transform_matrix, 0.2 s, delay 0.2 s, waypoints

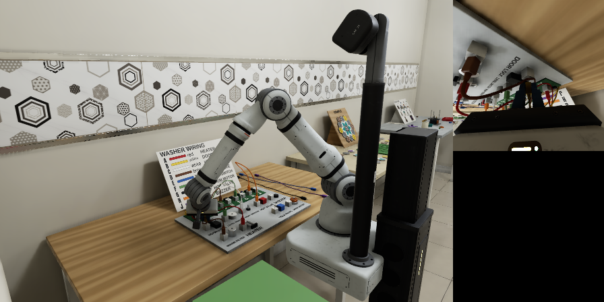R 436 337 887, 45 -46 -77, 71 70 0, 12. Base. Camera -384 958 1415, 72 -65 -25, -68 -73 -3
matrix: -0.540 0.713 0.447 0.436 0.549 0.701 -0.455 0.337 -0.638 -0.001 -0.770 0.887; gripper: 0.012
base: 0.000 0.000 0.000

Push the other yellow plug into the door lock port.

matrix: -0.547 0.713 0.439 0.436 0.555 0.702 -0.446 0.337 -0.626 -0.001 -0.780 0.877; gripper: 0.000
base: 0.000 0.000 -0.001
